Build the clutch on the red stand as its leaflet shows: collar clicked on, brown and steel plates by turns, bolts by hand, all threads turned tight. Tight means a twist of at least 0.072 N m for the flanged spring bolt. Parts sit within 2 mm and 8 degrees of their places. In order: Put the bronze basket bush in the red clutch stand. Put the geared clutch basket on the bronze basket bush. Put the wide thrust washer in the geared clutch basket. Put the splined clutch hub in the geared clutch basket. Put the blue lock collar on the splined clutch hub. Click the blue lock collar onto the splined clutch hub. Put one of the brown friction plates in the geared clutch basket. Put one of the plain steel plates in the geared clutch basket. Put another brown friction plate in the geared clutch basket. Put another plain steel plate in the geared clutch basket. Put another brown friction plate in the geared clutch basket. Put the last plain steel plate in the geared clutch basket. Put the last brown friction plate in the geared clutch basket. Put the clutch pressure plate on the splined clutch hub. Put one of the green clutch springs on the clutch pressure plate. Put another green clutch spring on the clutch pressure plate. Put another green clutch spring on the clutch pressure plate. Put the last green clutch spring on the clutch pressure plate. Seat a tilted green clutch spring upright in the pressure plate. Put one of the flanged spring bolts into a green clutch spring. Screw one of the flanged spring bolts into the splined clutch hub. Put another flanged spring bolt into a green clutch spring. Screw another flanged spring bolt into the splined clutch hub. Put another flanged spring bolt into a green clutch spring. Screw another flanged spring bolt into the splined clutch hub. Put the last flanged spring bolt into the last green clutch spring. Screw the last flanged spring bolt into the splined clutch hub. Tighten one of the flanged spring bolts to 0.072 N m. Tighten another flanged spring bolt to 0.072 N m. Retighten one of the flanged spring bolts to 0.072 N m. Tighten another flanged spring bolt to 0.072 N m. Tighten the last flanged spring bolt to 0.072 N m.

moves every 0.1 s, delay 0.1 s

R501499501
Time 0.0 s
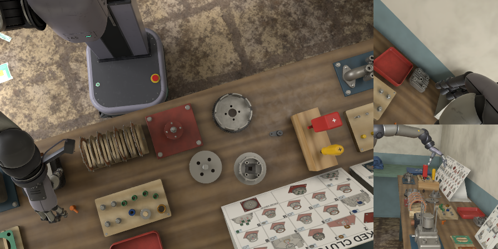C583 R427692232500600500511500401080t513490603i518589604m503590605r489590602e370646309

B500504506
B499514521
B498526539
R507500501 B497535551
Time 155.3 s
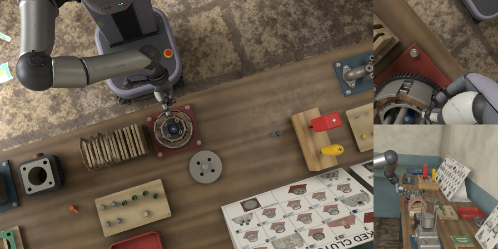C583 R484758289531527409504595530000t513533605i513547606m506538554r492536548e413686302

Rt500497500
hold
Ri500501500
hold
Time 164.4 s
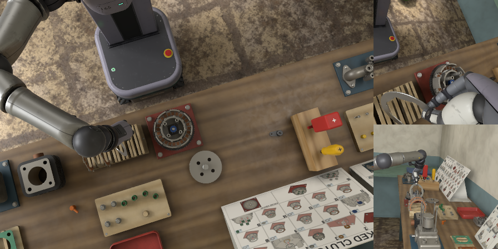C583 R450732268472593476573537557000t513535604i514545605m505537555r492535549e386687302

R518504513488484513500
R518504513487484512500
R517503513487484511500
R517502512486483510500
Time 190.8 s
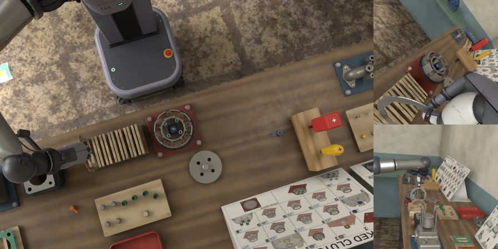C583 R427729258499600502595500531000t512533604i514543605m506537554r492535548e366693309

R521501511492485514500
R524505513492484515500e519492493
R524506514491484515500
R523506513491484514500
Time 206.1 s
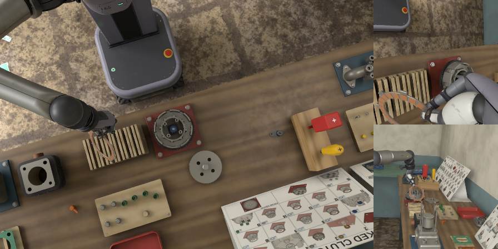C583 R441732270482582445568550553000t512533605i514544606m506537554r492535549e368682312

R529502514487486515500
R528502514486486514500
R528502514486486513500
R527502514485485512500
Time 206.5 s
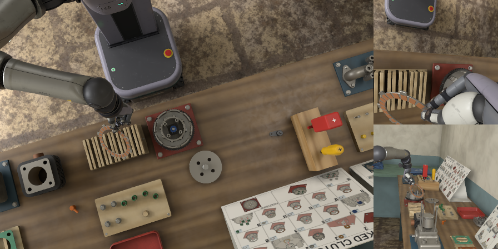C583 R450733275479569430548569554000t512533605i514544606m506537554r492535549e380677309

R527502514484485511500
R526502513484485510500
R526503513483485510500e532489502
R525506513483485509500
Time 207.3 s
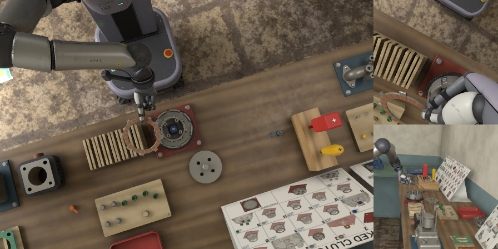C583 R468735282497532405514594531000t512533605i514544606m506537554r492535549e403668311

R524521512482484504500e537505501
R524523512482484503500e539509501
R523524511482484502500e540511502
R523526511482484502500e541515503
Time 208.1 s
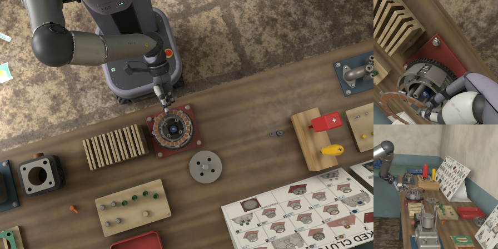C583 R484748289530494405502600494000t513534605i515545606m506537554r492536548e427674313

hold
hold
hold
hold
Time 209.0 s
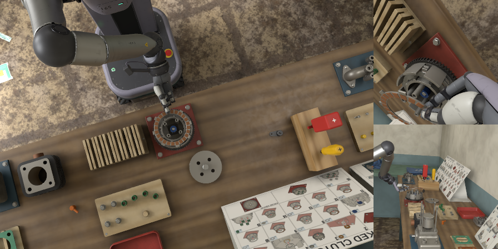C583 R484749289531493405502600494000t513534605i515545606m506537554r492536548e427674313

R501500500505500496500
R501502500510500493500
R500504500513499492500
R500507500512499494500
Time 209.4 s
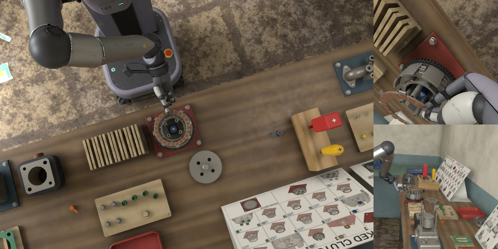C583 R484749289530498405507600501000t513534605i515545606m506537554r492536548e425674312

R500510500510499496500
R501512501507500499500
R501511501505500501500
R500509501504500501500
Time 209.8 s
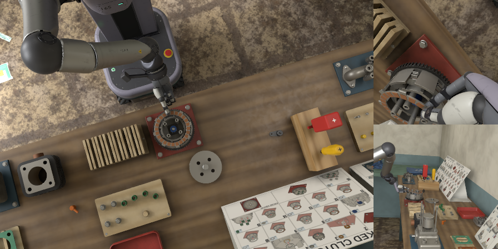C583 R484753289531508405511599512000t513534605i515545606m506537554r492536548e420675309

R500506500506500502500e495504496
R500503500509500503500
R500501500512500503500
R500500501513500503500t502507498i500493498
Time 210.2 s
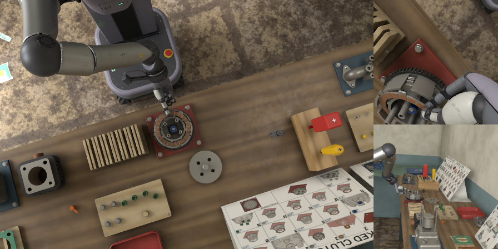C583 R484756289531517406508598520000t513534605i515545606m506537554r492536548e419676308

R500499500510500503500t501502499i500498499
Rt500499500i500501500
R501499501t500497500i501502500
R501499501500500500500t500497500i500504500
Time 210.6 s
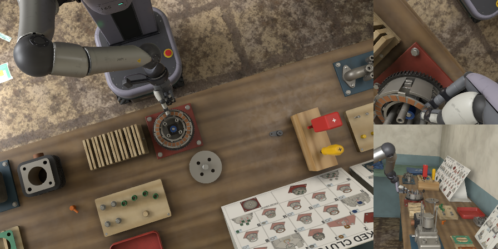C583 R484756289530528409505595531000t513532605i515545606m506537554r492536548e417675308

Rt501497500i500506500
Rt500497500i499507500
Rt500498500i499506500
Ri500505500
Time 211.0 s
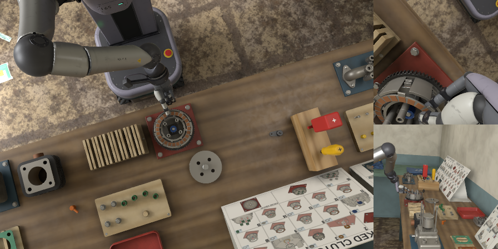C583 R484756289530528409505595530001t513529605i515547606m506537554r492536548e417675308

Ri500503499
hold
hold
Ri500502500
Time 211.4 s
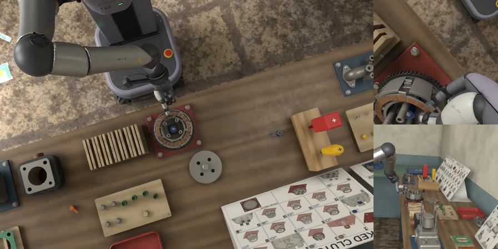C583 R484756289530528409505595530002t513528605i515549606m506537554r492536548e417675308

hold
hold
hold
R498500505
R497500510
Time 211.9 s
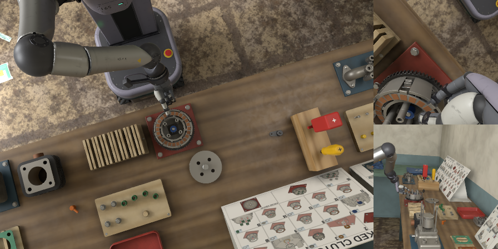C583 R484756289530528409505595530003t513528605i515551606m506537554r492536548e417675308

R496500515
R496499516
R496499516e501499501
R496498515m500500501r500499501e500499501
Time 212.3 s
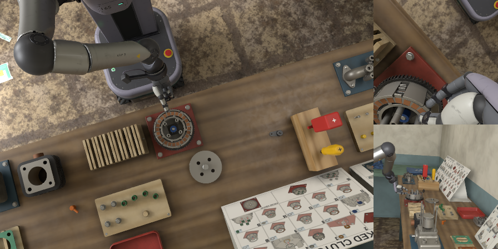C583 R483756293530527409505595530003t513528605i515551606m506537554r492536548e417674309

R497489511t500501500i499499500m500499504r500499504e496494503
R498479506i499499499m500500505e491488506
R500470502t500501499m500500505r500499505e487484508
R500470501m500500502r500499504e486485508
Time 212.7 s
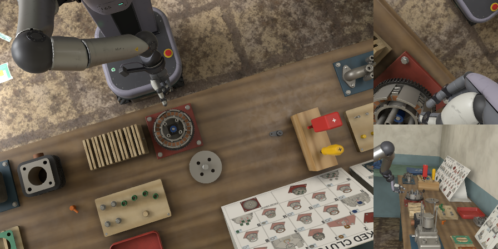C583 R482753297530527409505595530002t513529605i514550606m506537557r492535551e416673310

R500478501m500500502
R500488501m500500502
Rr500500501
Rm500500502
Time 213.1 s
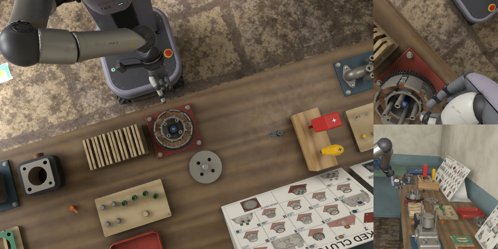C583 R481745297530528409505595530001t513529604i514550605m506537560r492534555e412669312

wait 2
Rt499499501i499502501m500500501
Rt499491502i500512502m499501510
Rt499477502i502526502m498512529
Rt500467499i504532499m497535540
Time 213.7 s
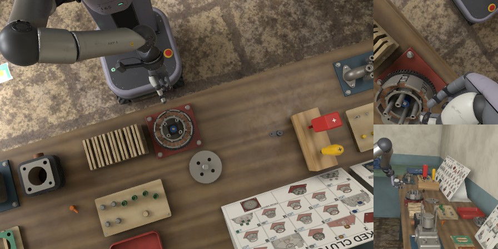C583 R481745297530528409505595530005t513527605i513553606m505537564r492534555e412668312

Rt500468497i504529497m500550532
Ri505517497m501540516
Rm502524503
Rm501510500
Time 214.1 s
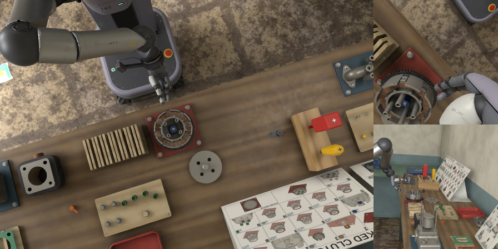C583 R481745297530528409505595530078t512493604i518587605m504580606r492534555e412668312

hold
hold
R501485500t500503501i500498501m500497500
R501473500
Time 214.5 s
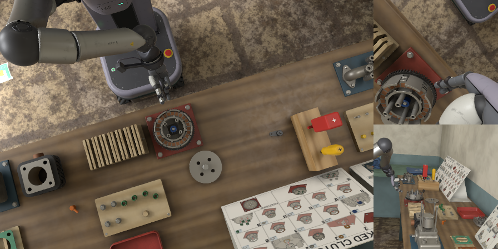C583 R481745297530528409505595530080t512490603i520588605m505590606r492534555e412668312

R500474500
R500485501
hold
hold
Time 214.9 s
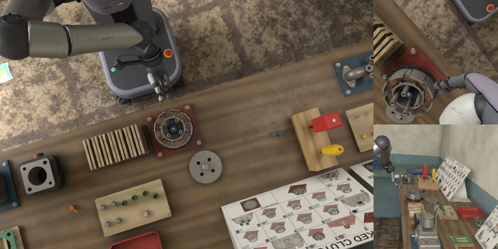C583 R481738297530528409505595530080t512492604i520586605m505587606r492534555e409665314

hold
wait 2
B501501500
B508505500
B521513500
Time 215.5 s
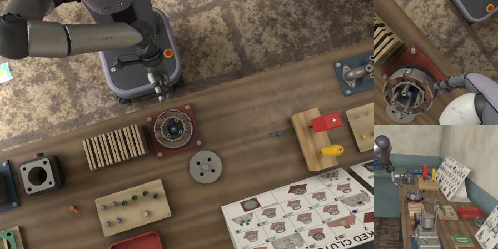C583 R481737297530527409505595530080t512493604i520586605m505587606r492534555e409665314

B533520501
B540525501
B538524501
B530519501
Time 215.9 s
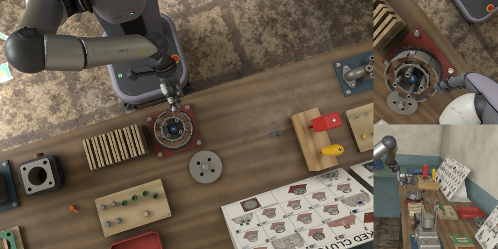C583 R493738288530528409505595530080t512493604i520586605m505587606r492534555e420665305

B517510501
hold
hold
hold
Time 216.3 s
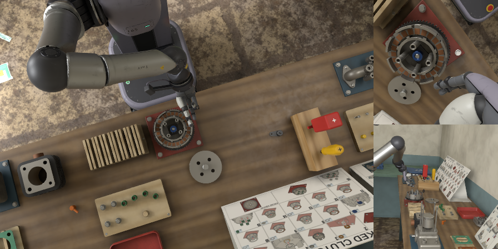C583 R501738281530528409505595531080t512493604i520586605m505587606r492534555e428665298

hold
hold
hold
hold
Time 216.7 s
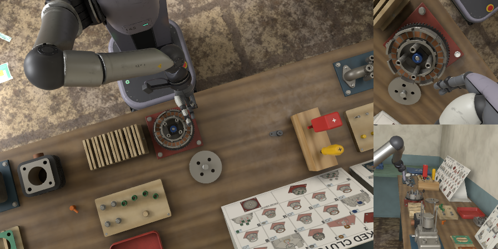C583 R501738281531528409505595530080t512493604i520586605m505587606r492534555e428665298

R500500500501501500500t500501500
R503503495505506501500t500510500i500492500m501492500
R505506490511511502500t500513500i500489500m501489500
R507507486515515503500t500512500i500490500m500489500
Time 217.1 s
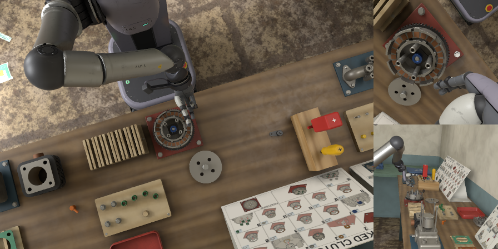C583 R500738281529529409506595532077t512495605i520584606m505585606r492534555e428665298

R507508485517516502500t500511500i500490500m500489500
R507507484517516502500t500513500i500489500m500488500
R506507484517516502500t500511500i500490500m500488500
R506506484517517501500t500504500i500490500m500495500e509520488
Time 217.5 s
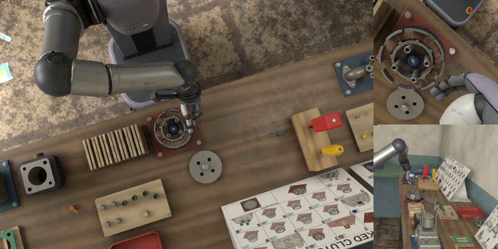C583 R502741276511547412510587548047t512510605i520570606m505571606r492534555e431669295

R506505484516517500500t500503500i500495500m500494500e508521488
R506503483516517499500t500501499i500499499m500498499
R506501483516517499500t501506499i500498499m500495499r500500498
R506500483516517498500t501500500m500499500r499500500
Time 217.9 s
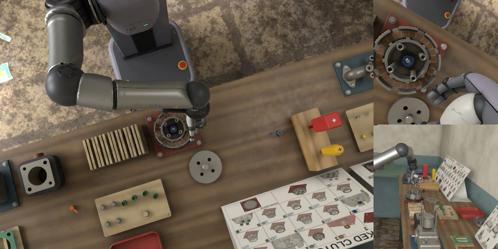C583 R504744270494563423520576561033t512516605i519562606m505562606r492534555e434676291

R506500484516516496500t500504500i500496500m500497500r500500499
R506499483516516495500t500499500i500500501m500500501r500500501
R505499483516517494500
R505499483515517494500m500501500
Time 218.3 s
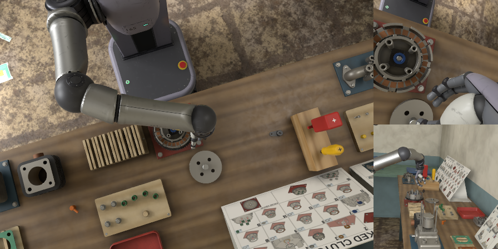C583 R506744265482578439535562570027t513519604i520559605m505560605r492534555e437682289

R505499483514517493500
R504500484514517492500
R504503484513517491500
R504508484513517490500
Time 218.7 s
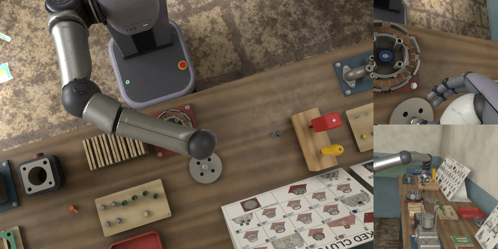C583 R507744260478588459554546570030t513518604i520561606m505561605r492534555e439688287

R504512483512517490500
R503516483512517489500
R503520484511517489500
R503523484511518488500
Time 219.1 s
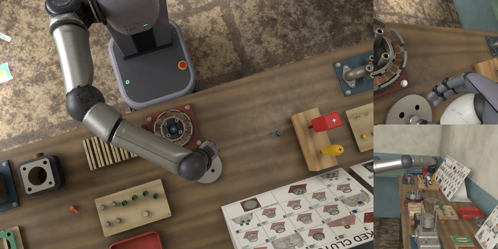C583 R509748254482596478572528563030t513518604i520561606m505561605r492534555e439695285

R503526484511518488500
R502529484510518488500
R502529485509516488500
R501520490506511491500
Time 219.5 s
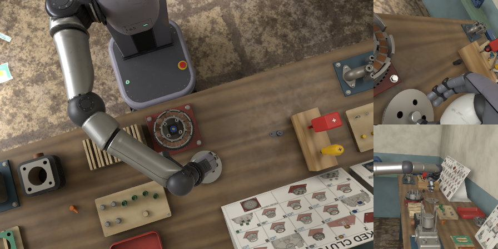C583 R510758249493600494587509549030t513518604i520561606m505561605r492534555e436704283

R501510496503506495500
hold
hold
hold
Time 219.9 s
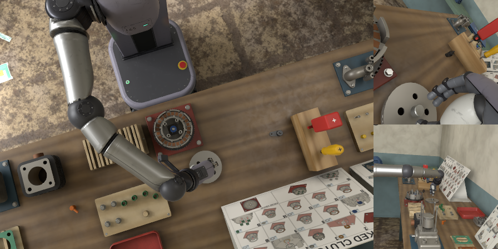C583 R511763247500600500592500540030t513518604i520561606m505561605r492534555e435708282

hold
hold
hold
R501498502
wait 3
R507512502500505500500
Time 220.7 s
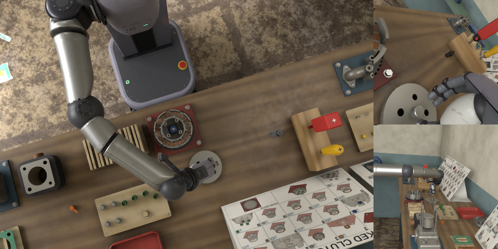C583 R511763247500600500592500540030t513518604i520561606m505561605r492534555e435708282

R513524502500510500500
R513529502500510500500
R508524501e505517501
R502515501
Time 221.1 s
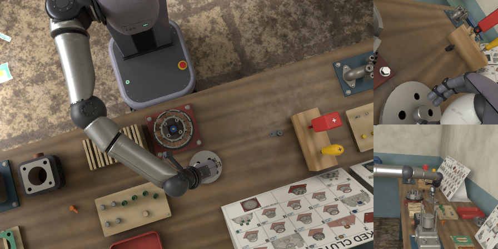C583 R514769247500600500595500532030t513518604i520561606m505561605r492534555e436711282

hold
hold
Rt500503501i500494500m500496500
Rt500504501i500493500m500495500
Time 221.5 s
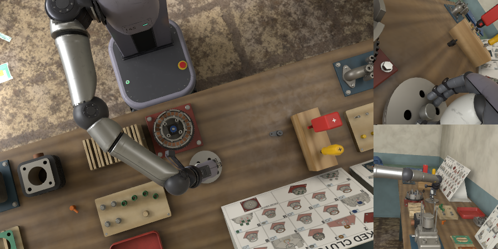C583 R514773247500600500595500531030t513518604i520561606m505561605r492534555e436714282

Ri500493499m500495500
Rt500505500i500493499m500495500
Rt500506500i500494500m500495500
Rm500495500
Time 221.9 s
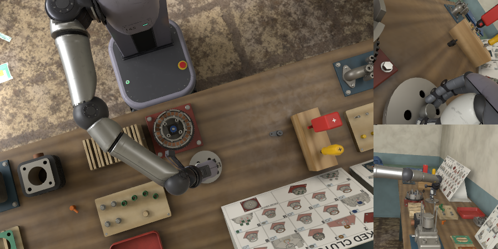C583 R514773247500600500595500531019t513522605i520553605m505555605r492534555e436714282

Ri501500500m500495500
Rt500505499i500497499m500498499
Rt501512496i499494497m500495497r500500498
Rt501514496i499493498m499494497
Rt501513496r500500497
Rt501513496i499494498m499493497
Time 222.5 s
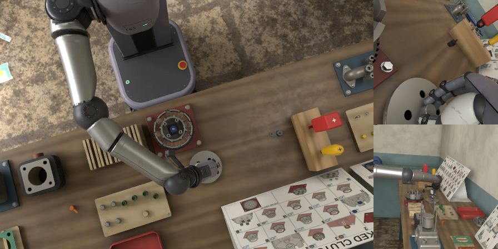C583 R514773247500600500595500531012t513526605i520549605m505552605r492534554e436714282

Ri498494498m500492497r500500498
Rt501514496r500500498
Rr500500498
Ri499493498r500500498
Rt501515495r500500498
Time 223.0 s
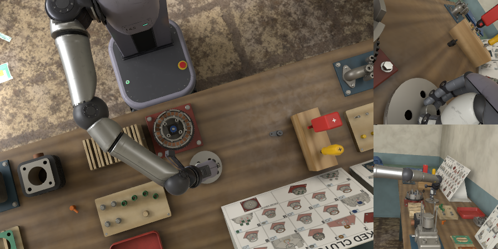C583 R514773247500600500595500531012t513526605i520549605m505552605r492534551e436714282

R501491501r500500498
R501478501m500491497r500501498
R500462501m500491496
R500449501t502516495i498493497
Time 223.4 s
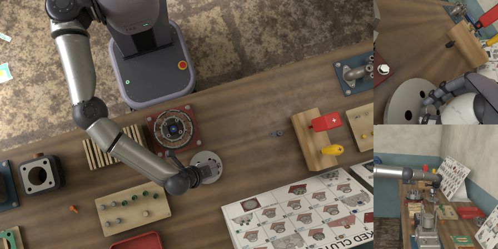C583 R514769247500600500595500531011t513526605i520549605m505552606r492535548e436713282

R500442501t502518494i498492497m499490496r500501499
R500440501
R500451501m499490496
R500470501
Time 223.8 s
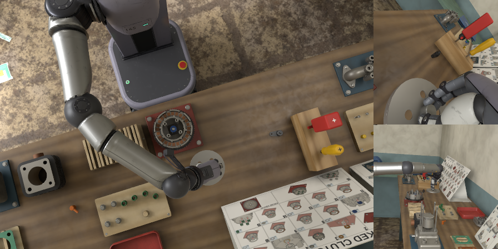C583 R514750247500600500595500531011t513526605i520548605m505552606r492536547e435703282

hold
hold
hold
hold
B500496500
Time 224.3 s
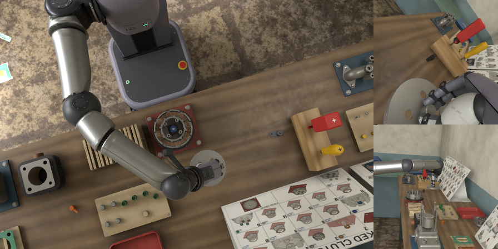C583 R514745247500600500595500531011t513526605i520548605m504552606r492536547e435699283

B499484501
R499498501 B499472502
B499469501
B500478501
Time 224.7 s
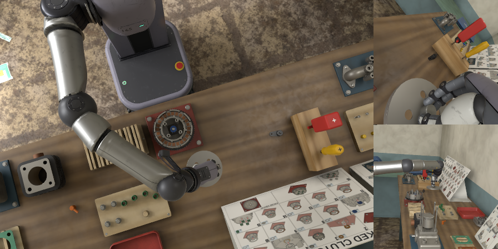C583 R510745246500600500595500531011t513526605i520548605m504552606r492536547e429699281

hold
hold
hold
hold
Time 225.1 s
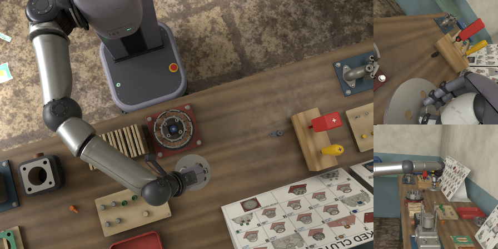C583 R504745244500600500595500531011t513526605i520548605m504552606r492536547e424699279

R496498500500500500500
hold
hold
hold
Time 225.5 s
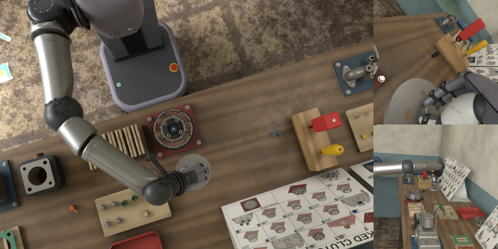C583 R504745244500600500595500531011t513526605i520548605m504552606r492536547e424699279

hold
R500499501
hold
hold
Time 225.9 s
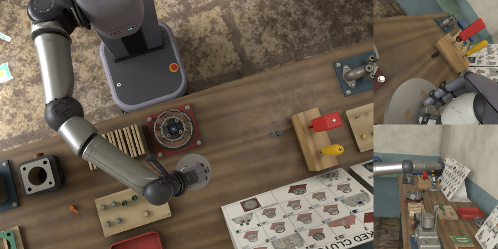C583 R504745244500600500595500531011t513526605i520548605m504552606r492536547e424699279

R491497520
R482496540
R473495557500501500500
R470495564
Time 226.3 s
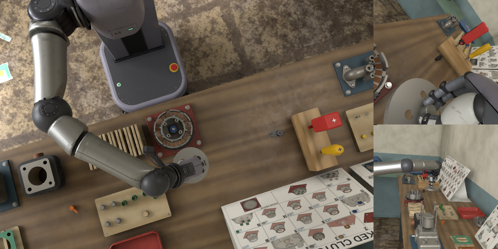C583 R500745251500600500595500531011t513526605i520548605m504552606r492536547e418696279

R470496566e448480509
R471496564
R479497549
R488498528
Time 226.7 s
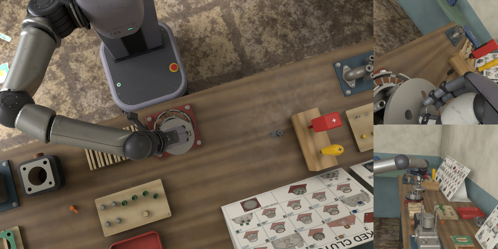C583 R490744272500600499595500530011t513526605i520548605m504552606r492536547e399689281

Rt501517494m500490495
hold
hold
hold
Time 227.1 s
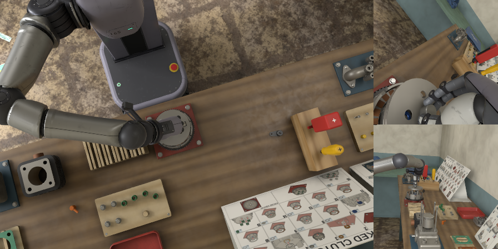C583 R488744277500600500595500530011t513526605i520548605m505552605r492536547e395687283

R500502502500499499500
R500506503500499498500
R500508502500499497500
R500507502
